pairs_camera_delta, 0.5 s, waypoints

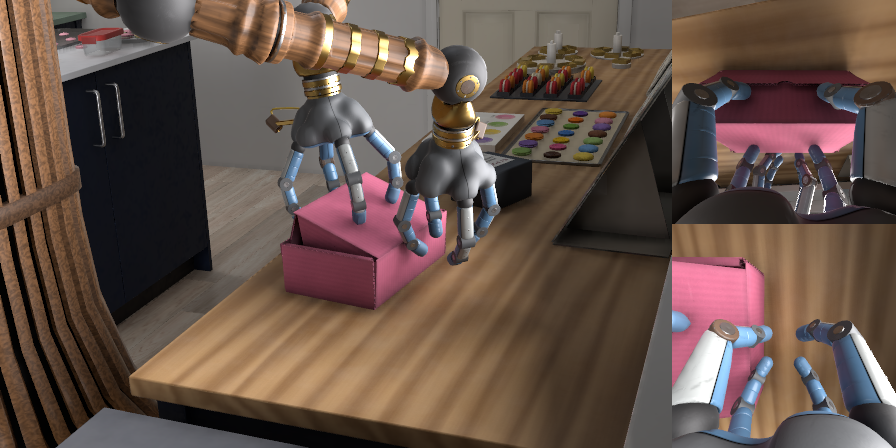R 169 27 1489, 1 82 57, 29 54 -79, 54, tips 0 -37 179, 37 0 178, 0 36 178, -38 -1 179. L 17 -32 1550, 20 95 25, -23 -20 95, 127, tips 0 74 179, 74 0 179, 0 -73 179, -73 0 179. Base. Camera 1411, -5 -94 -34

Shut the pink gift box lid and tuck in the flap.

R: position x=+0 y=+0 z=+0 rotation rx=+0.0 ry=+0.2 rz=+0.0 grip=+1 thumb thumb_x=+0 thumb_y=+1 thumb_z=+0 index index_x=+0 index_y=+0 index_z=+0 middle middle_x=+0 middle_y=+0 middle_z=+0 ring ring_x=+0 ring_y=+0 ring_z=+0 | L: position x=-6 y=-1 z=+4 rotation rx=+2.9 ry=-2.3 rz=+4.6 grip=-1 thumb thumb_x=+0 thumb_y=+0 thumb_z=+0 index index_x=+0 index_y=+0 index_z=+0 middle middle_x=+0 middle_y=+1 middle_z=+0 ring ring_x=+0 ring_y=+0 ring_z=-1 | base forward=+0 left=+0 turn_left=+0.0
